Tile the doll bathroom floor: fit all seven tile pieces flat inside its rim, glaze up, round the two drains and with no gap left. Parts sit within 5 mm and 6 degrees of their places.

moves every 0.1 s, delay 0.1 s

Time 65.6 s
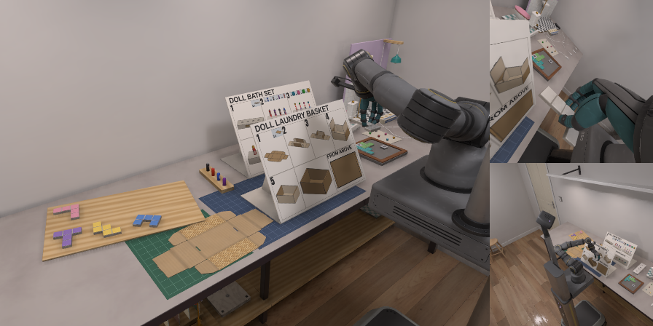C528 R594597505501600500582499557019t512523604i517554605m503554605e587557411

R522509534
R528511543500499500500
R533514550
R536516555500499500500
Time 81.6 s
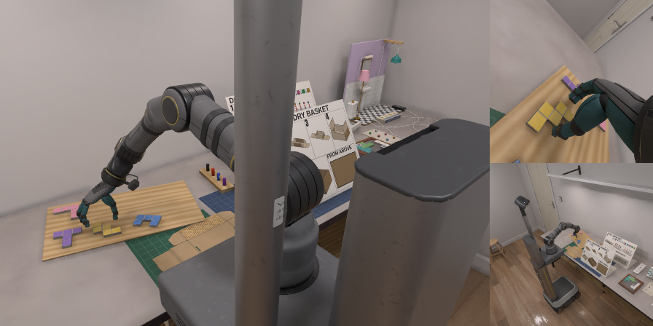C528 R402649446500600500409500459060t512503604i518575605m503575605e472558417

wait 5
R501499500
hold
hold
R501499501
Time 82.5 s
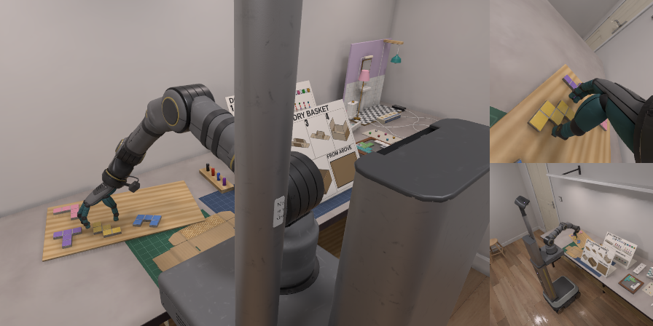C528 R402649446500600500409500459060t512503604i518575605m503575605e473557417

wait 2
R500502498
R499506497
R499511497
R499514499
R500513499
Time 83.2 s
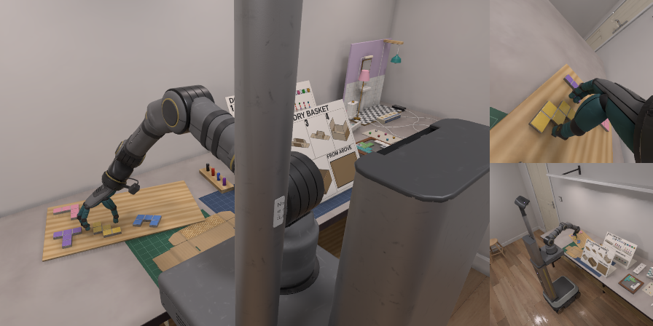C528 R402652445500600500409500459060t512503604i518575605m503575605e472559417

R501508500
R501504500
hold
hold
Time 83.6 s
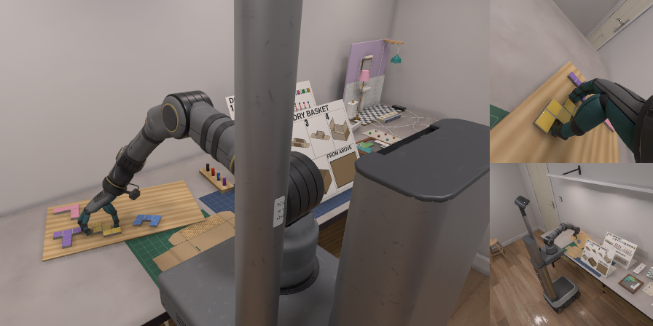C528 R402655445499600500409500459060t512503604i518575605m503576605e472561418

R500500501t500503500i500495500m500497500
R500498501t500505500i500493500m500495500
Rt500505500
Rt500505500i500494500m500495500
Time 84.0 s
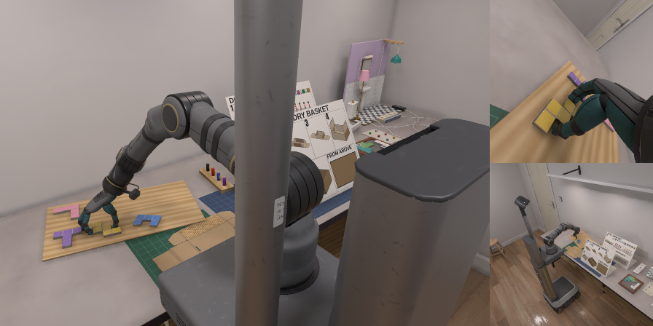C528 R402654445500600500409500459052t513506604i518569605m504572605e472561418

Rt500505500i500495500m500495500
Ri500495500m500495500
Rt500499500i500500501m500495500
Rt500499500i500501500m500495500
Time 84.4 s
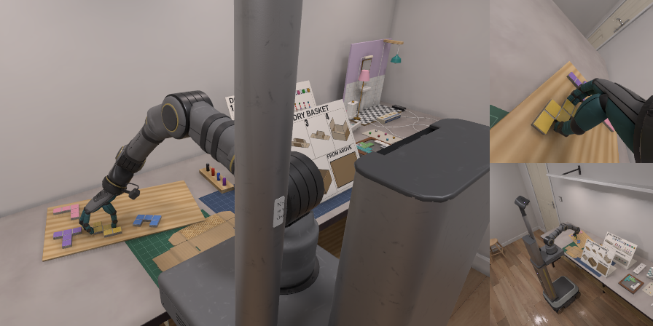C528 R402654445500600500409500459045t513509605i518566605m504567605e472561418

Rt500501500i500499500m500501500
Rt500507500i500496500m500500499
Rt501512499i500493499m500499499
R500499500t501514499i500492499m500496500
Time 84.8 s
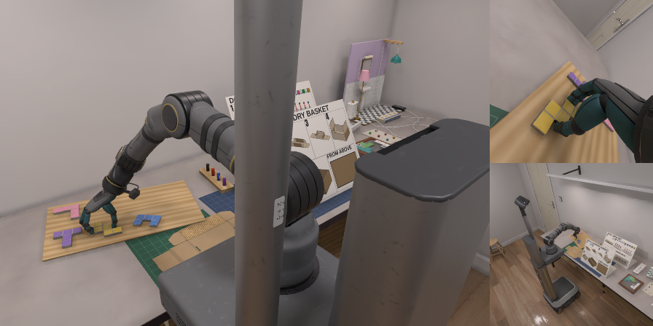C528 R402654445500600500409500459044t513510605i518566605m504567605e472561418

R500495500m500496500
R500490500t501513499i500491499m500495500
R501482500m500495499
R504474500500502500500
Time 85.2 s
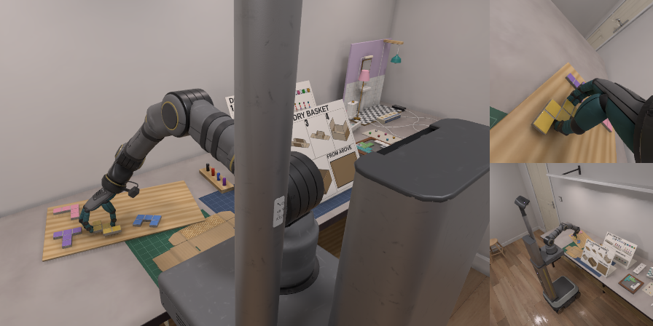C528 R402651445500600500409500460043t513510605i518565605m504566605e472559417

R517468500500504500500
R534467500500507500500
R552473500499509500500
R565481499499510500500
